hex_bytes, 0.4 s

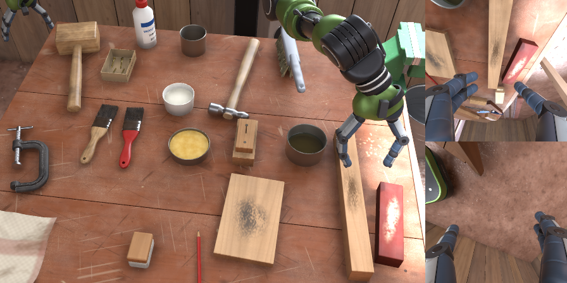R -601 946 1261, -9 99 -5, -86 -10 -49, 126, tips 0 -75 146, 12 74 147, -12 74 147. L 296 735 568, -4 91 -42, 100 0 -8, 62, tips 0 40 145, 12 -39 147, -12 -39 147. Camera 1765, -1 77 64, 100 1 0

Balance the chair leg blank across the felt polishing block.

7F87D59C88008008000008008008008008008008008008008C27FF999800800800805800800800800800800800800800
